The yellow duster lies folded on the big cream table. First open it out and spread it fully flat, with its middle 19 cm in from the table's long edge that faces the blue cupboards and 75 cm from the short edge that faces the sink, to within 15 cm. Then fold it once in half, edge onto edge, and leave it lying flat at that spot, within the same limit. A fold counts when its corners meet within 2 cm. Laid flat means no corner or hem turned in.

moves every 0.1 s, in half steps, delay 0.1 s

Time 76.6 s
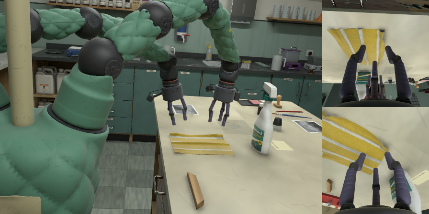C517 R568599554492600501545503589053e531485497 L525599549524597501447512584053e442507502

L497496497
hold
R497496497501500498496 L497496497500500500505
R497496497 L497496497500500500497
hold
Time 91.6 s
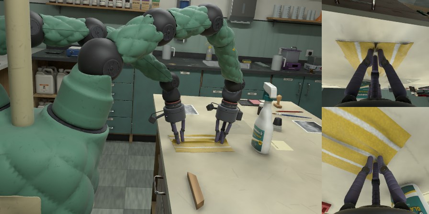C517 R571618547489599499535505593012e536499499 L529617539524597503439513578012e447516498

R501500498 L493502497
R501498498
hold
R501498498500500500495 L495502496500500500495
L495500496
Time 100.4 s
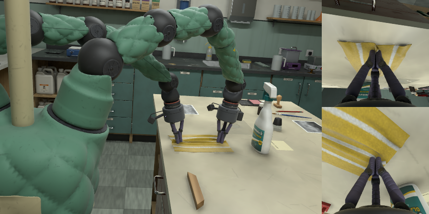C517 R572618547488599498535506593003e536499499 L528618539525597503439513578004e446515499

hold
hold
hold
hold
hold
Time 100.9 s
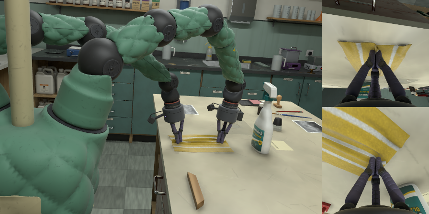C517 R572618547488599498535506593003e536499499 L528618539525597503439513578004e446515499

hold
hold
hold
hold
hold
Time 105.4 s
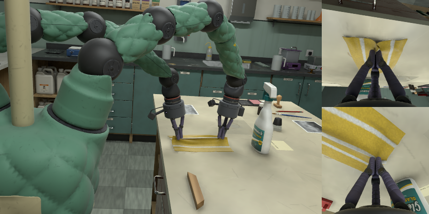C517 R572613546488599498535506593003e536495497 L528612538525597503439513578004e446511498

R499490497
hold
hold
hold
hold
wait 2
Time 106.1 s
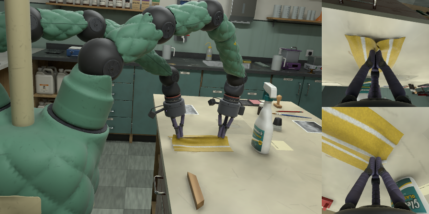C517 R572612546488599498535506593003e535494497 L528612538525597503439513578004e446510498

hold
hold
hold
hold
hold
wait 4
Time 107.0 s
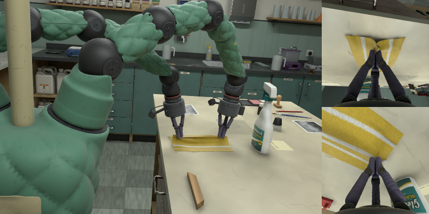C517 R572612546488599498535506593003e535494497 L528612538525597503439513578004e446510498

hold
hold
hold
hold
hold
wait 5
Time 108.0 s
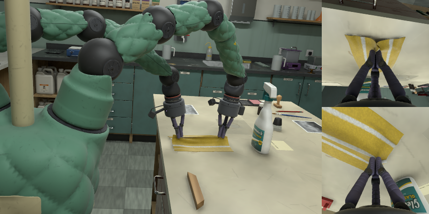C517 R572612546488599498535506593003e535494497 L528612538525597503439513578004e446510498

hold
hold
hold
hold
hold
hold
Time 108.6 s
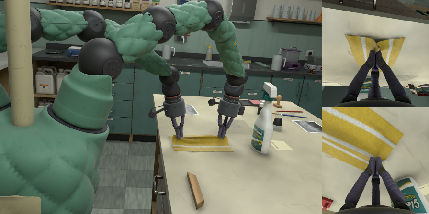C517 R572612546488599498535506593003e535494497 L528612538525597503439513578004e446510498

hold
hold
hold
hold
hold
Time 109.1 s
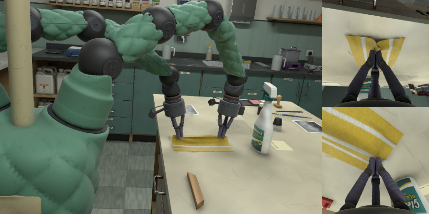C517 R572612546488599498535506593003e535494497 L528612538525597503439513578004e446510498

hold
hold
hold
hold
hold
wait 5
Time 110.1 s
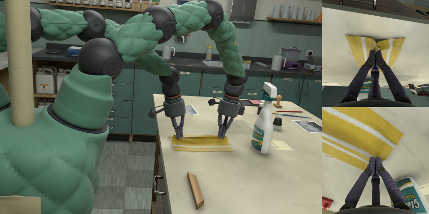C517 R572612546488599498535506593003e535494497 L528612538525597503439513578004e446510498

hold
hold
hold
hold
hold
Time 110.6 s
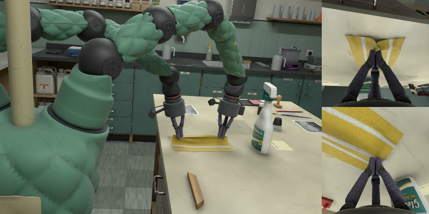C517 R572612546488599498535506593003e535494497 L528612538525597503439513578004e446510498

hold
hold
hold
hold
hold
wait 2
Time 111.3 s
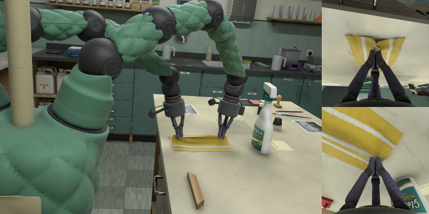C517 R572612546488599498535506593003e535494497 L528612538525597503439513578004e446510498

hold
hold
hold
hold
hold
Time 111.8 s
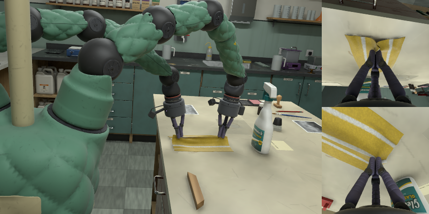C517 R572612546488599498535506593003e535494497 L528612538525597503439513578004e446510498

hold
hold
hold
hold
hold
hold
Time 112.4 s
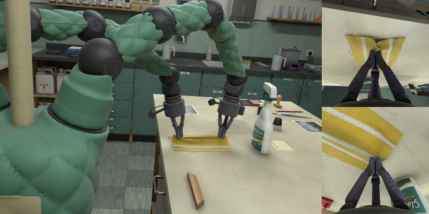C517 R572612546488599498535506593003e535494497 L528612538525597503439513578004e446510498

hold
hold
hold
hold
hold
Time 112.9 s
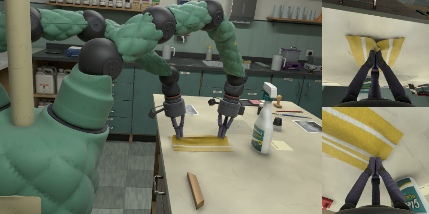C517 R572612546488599498535506593003e535494497 L528612538525597503439513578004e446510498

hold
hold
hold
hold
L497494497
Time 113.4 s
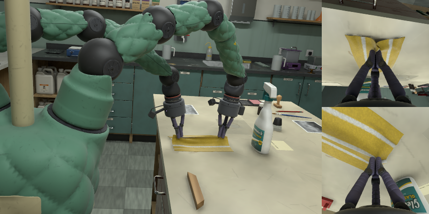C517 R572612546488599498535506593003e535494497 L528612538525597503439513578004e446510498

R499488497 L497488497
R499480497 L498482495
R500470496 L499474493
R498464495499500497500 L498468490
R498460490 L500462491497500501500
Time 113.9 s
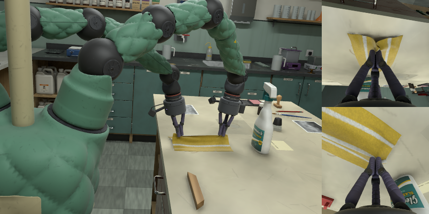C517 R573609546489599498535505593003e535492496 L528609537525597503439513578004e445508497

R499458487 L500458489
R502456481498500499500 L500456485
R502456477496500498500 L501454478498500499500
R502454470 L500454471
R500454465497500497500 L500456465496500498500
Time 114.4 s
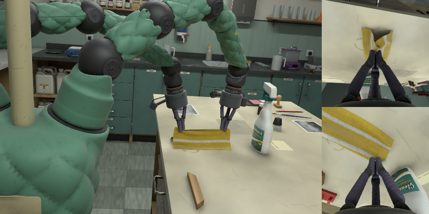C517 R573601543490599497535507593003e533486493 L529601535525597502439514578004e445502496

R502456461 L500462461
R502462457497500497500 L504468458496500500500
R504470456 L504474456
R506476457 L504478456
R505480460498500499500 L504480458498500499500
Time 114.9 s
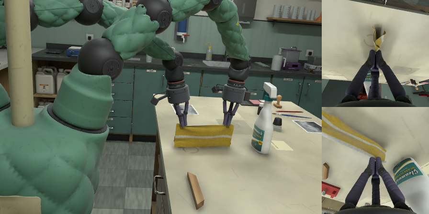C517 R574595536492600496536507593003e532480489 L530595528525597500439516578004e445497493

R500484465498500499500 L500484461
R498488471 L499486467498500499500
R498490475498500499500 L499488473
L497492481497500501500
hold
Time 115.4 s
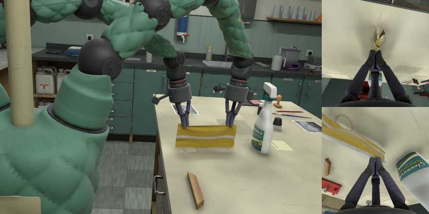C517 R575593529492600495536508593003e531476485 L531593521525597499439517577004e445493489

hold
hold
hold
hold
R497494497501500498500
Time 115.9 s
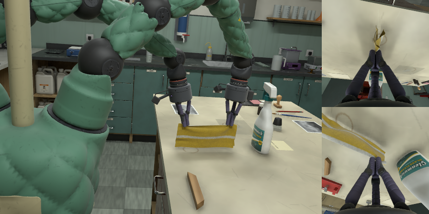C517 R575592529492600494535508593003e531476485 L531593521525597498439517577004e445493489

hold
hold
hold
hold
hold
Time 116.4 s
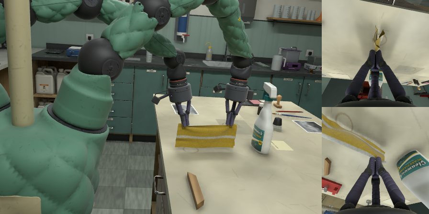C517 R575592529493600495536508593003e531476485 L531593521525597498439517577004e445493489

hold
hold
R498500499 L498502499
R497506501498500499500 L497508501
R496512505 L498512505498500499500
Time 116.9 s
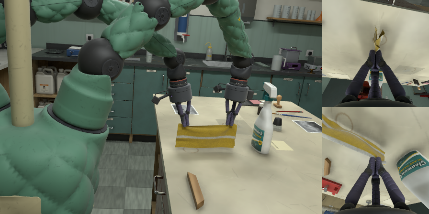C517 R575593529493600494536508593003e531476485 L531593521525597498439517577004e445493489

R495514506496500498500 L496516509
R495516511 L494518513496500500500
R495516515496500498500 L493518516
R495518522 L494516524496500500500
R494516528496500500500 L494516528
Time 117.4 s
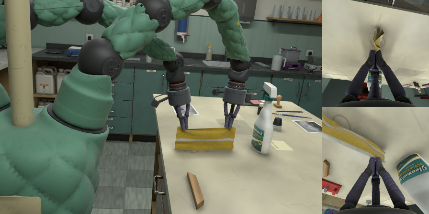C517 R574597532493599492536510593003e532479488 L530597524525597496439519577004e445497492

R492514532 L494514532496500500500
R493512534496500498500 L495512535496500498500
R492512533496500498500 L493512534496500500500
R490514533496500498500 L492512532496500500500
R491514531496500498500 L491512529496500500500
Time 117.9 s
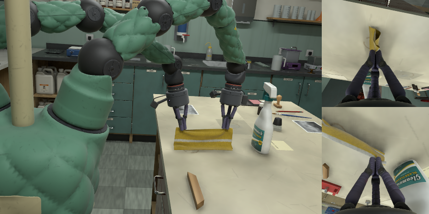C517 R573600539494599489536512593003e532485494 L530601531524597493439521576004e445504496

R493514530496500498500 L490514526
R496514524496500498500 L492514523496500498500
R495512522 L494514519
R495510515498500499500 L495510515
R497504512498500499500 L495508511497500501500
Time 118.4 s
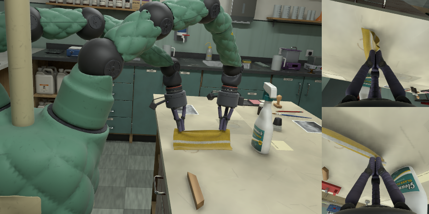C517 R572604544494599487536514592003e532490498 L529604536525596491439523576004e445509500

R498502505 L496504505
hold
hold
L496496498
hold
hold
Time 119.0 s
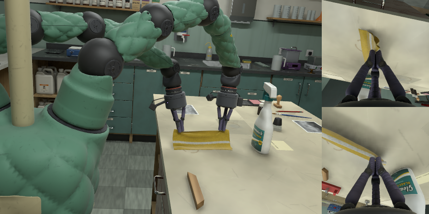C517 R572604545494599486536515592003e532491499 L528605537524596490439523576004e445512500

R497498501497500501500 L496500500499500497500
R498502505494500499500 L495504506498500495500
R495510511492500499500 L492508512494498493500
R494516517488500497500 L491512516493498490500
R493520521486500496500 L489516519492498490500
R492520523486500498500 L491516520492498488500
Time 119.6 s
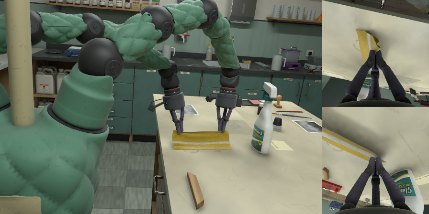C517 R571606548495598481536519591003e532496503 L528607540528595487439528574004e443514503

R494520524484500497500 L493518521492498488500
R494520524484500497500 L492518523492498488500
R495518526484498497500 L493518521492498488500
R494518524486500496500 L492514523492498490500
R494512519490500498500 L494512519493498490500
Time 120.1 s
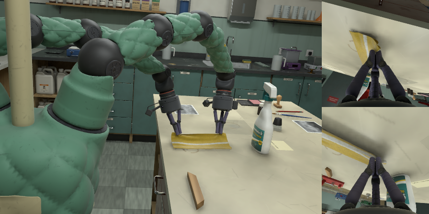C517 R571611553496595470536529589003e530507511 L527611545536592483441537572004e440519507

R494508513493500497500 L495510515494498493500
hold
R497500501
R499498497498500499500 L496496498
hold
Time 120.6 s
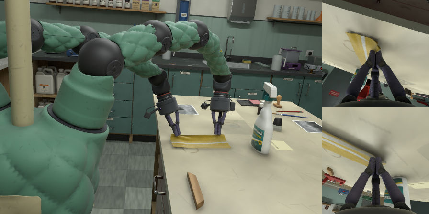C517 R570613556498594466537532587003e529511514 L526613547540590480442541570004e439523509

hold
R497496497500500500500
hold
R497494497
R498494499500500500515 L496496498500500500515
R498496504500500500504 L497496503500500500504
R498496505500500500509 L497494507500500500509
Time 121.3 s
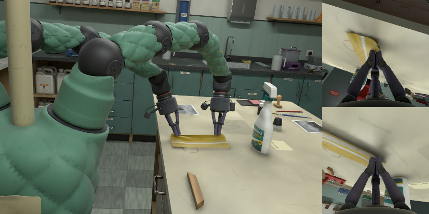C517 R570613555498594466537533587003e529512514 L526613547540590480442541570004e439523509

R494492508 L497492507
R492488507500500500513 L497488507500500500515
R490486508 L499484508
R490486508500500500522 L500484509501500498518
R490486508 L500486509
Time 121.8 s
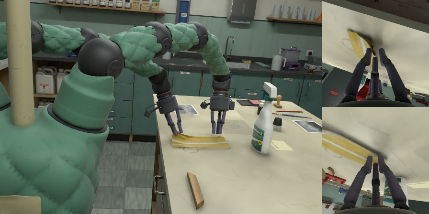C517 R569612558498594466537533587026e528513515 L527612550540590480442541570023e439525509

R490484507500500500506 L499484506500500500507
R489482504 L499478506
R491478500504500500500 L498476499502500501500
R494476493508500501503 L497476488505502504500
R497472488514500502507 L495474478508502506506
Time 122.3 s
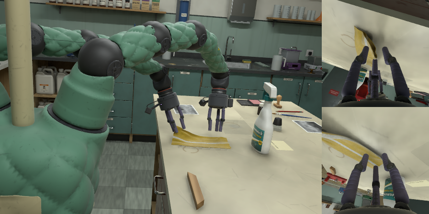C517 R568610559497594466537532587040e527510515 L527609552539590480442541570038e439525509

R501466483518500504500 L494468469513502510500
R503462479523500504504 L494466464517502512503
R503460479524500504500 L495462463518502514500
R504458477525500503503 L494462464518502514503
R501458478525500503500 L494464464518502514500
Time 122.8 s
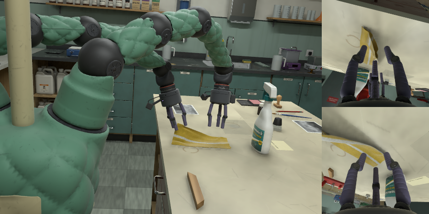C517 R569604556495598479536521591052e529496506 L527604546532594488440530574051e441512504

R500462480523500504500 L492466468516502514500
R501466483521500503500 L493472471514502513503
R500474485514500502500 L495476478511500509500
L495486487506500505500
R498490495504500502505 L496490494
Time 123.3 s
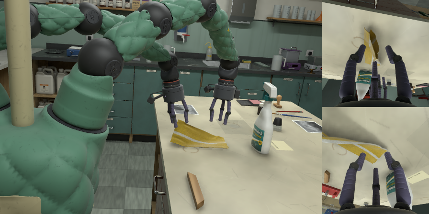C517 R569598553493600493535509593053e530487499 L526598541524597498439517577055e443504499

hold
R498496499
hold
hold
R497496497500500500497
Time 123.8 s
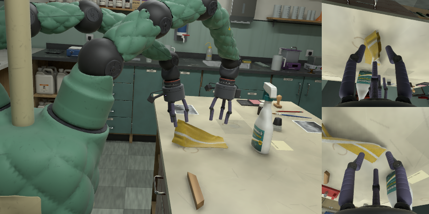C517 R569597553493600494535508593058e530487499 L526598540523597498439516577055e443503499

hold
hold
R497496497501500498507
hold
hold
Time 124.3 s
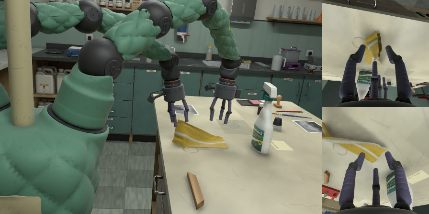C517 R569597553493600494535508593055e530487499 L526598540523597498439516577055e443503499

hold
R498496499
hold
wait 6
L497500501500498500497
L497504507500496500493
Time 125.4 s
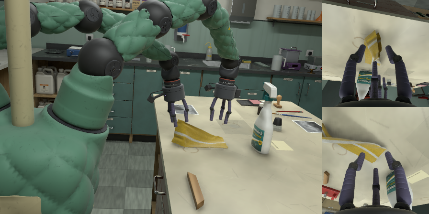C517 R569597553493600494535508593055e530487499 L526598540523597498439516577055e443503499

L494508513500492500500
L494512517498492499490
L493514521498490499500
L490516522498490499497
L488520521498488499500
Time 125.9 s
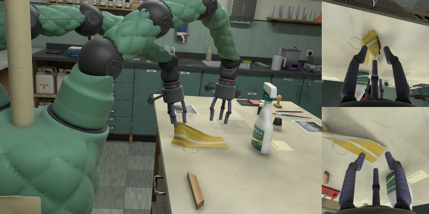C517 R569597553493600494535508593055e530487499 L526601544524597498435517574042e443507501

L490522522501486498497
L493524521501486498500
L494528519500486500496
L494528517498486499500
L495526515498488499500
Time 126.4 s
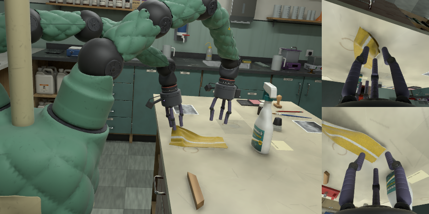C517 R569597553493600494535508593055e530487499 L524606549524597500428518567035e443513503

L495526511498488499497
L498522510501490498494
L499520506501490498500
L502516505501492498500
hold
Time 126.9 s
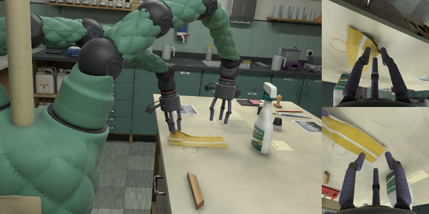C517 R569597553493600494535508593055e530487499 L524612551525597501423519561029e443518504

hold
hold
L497498497500500500500
hold
hold
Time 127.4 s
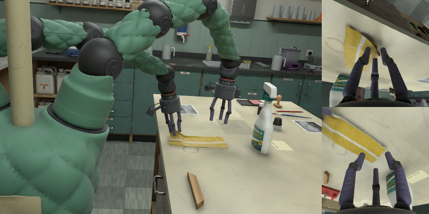C517 R569597553493600494535508593055e530487499 L525613552525597501422519560029e443520504

L497496497
L497496497
L497500497504500500500
L497504497507500499500
L497508497511500500500
L497510497513500501500
L496512498513500501500
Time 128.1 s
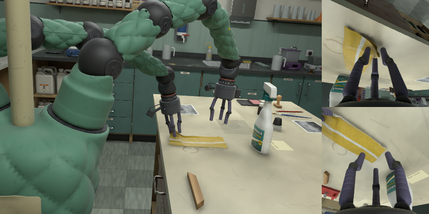C517 R569597553493600494535508593055e530487499 L525614552525597505422517561029e444519503

L496510498513500499500
L496510498511500500500
L496506498509500500505
L497502501
L497502503504500502510
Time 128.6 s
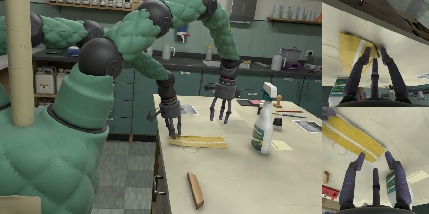C517 R569597553493600494535508593055e530487499 L525617552524596512422512562029e444518502

L498502505502500501500
L498502504500500500505
L498502504500500500500
L498500504500500500505
L498500504
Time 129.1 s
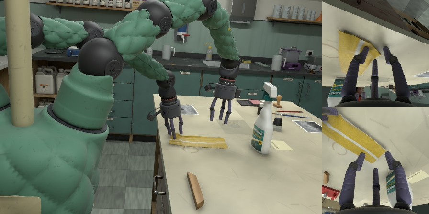C517 R569597553493600494535508593055e530487499 L525616553524596512422511562045e444520502

L498498504
hold
L497498501
hold
hold
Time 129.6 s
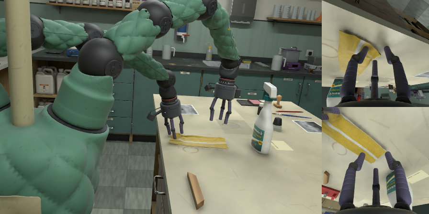C517 R569597553493600494535508593055e530487499 L525617554524596512422511562048e444521502

hold
L497500497504500500500
L497500497506500501500
hold
L497500497504500500504
L496500498
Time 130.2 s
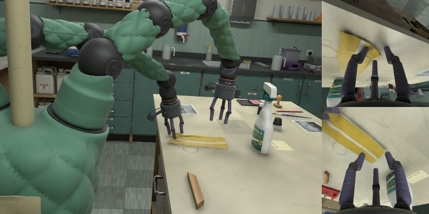C517 R569597553493600494535508593055e530487499 L525617554524596514422510562048e444520502

L497500501502500501508
L497500503
L497500503500500500512
L498500504
L498498504
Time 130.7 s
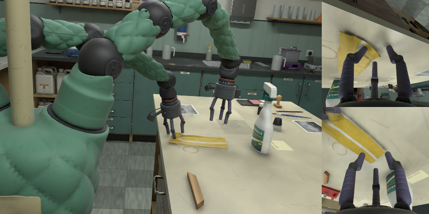C517 R569597553493600494535508593055e530487499 L525617555523596515422509562059e444521502

hold
hold
hold
R492502494500506500503 L498490499496504494494
R484510493501510498497 L500484500492506488489
